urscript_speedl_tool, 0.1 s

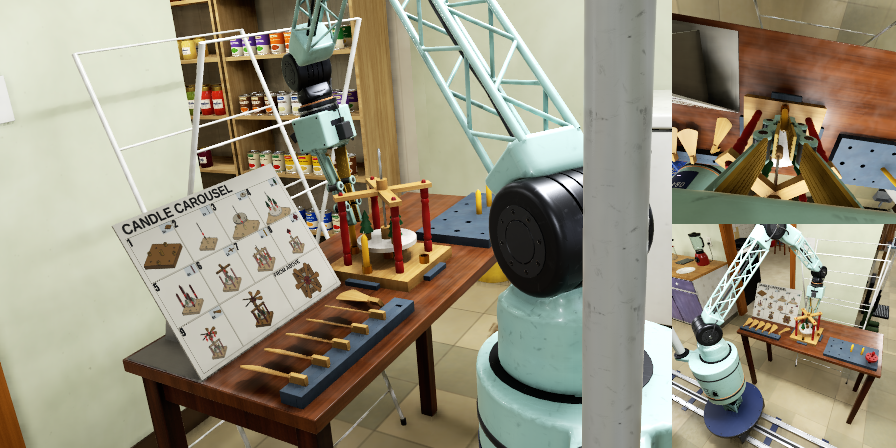R -18 460 1464, 18 98 -12, 55 0 83, 12. Base. Camera 579, -3 31 95, 99 11 0

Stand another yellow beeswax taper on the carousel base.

speedl(in_tool([0.004, 0.001, 0.025, 0.00, 0.00, 0.00]), a=5)
rq_move(255)
set_base([0.000, 0.000, 0.00])
